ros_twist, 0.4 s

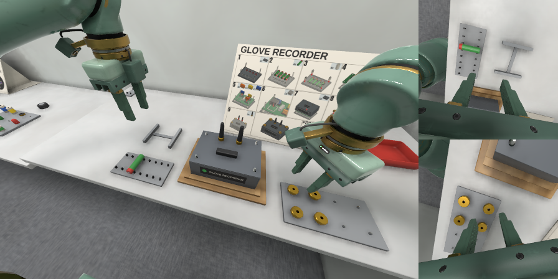R 453 -145 899, 0 0 -100, 84 54 0, 38. L 479 280 991, 0 1 -100, 100 0 0, 45. Base. Camera 235 22 1186, 68 19 -70, 27 -96 0

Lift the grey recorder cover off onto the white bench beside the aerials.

right_twist: {linear: {x: -0.003, y: -0.056, z: 0.061}, angular: {x: 0.01, y: -0.01, z: 0.51}}
right_gripper: {position: 0.038}
left_twist: {linear: {x: -0.004, y: -0.165, z: -0.003}, angular: {x: 0.00, y: 0.00, z: 0.00}}
left_gripper: {position: 0.045}
cmd_vel: {linear: {x: 0.000, y: 0.000}, angular: {z: 0.000}}
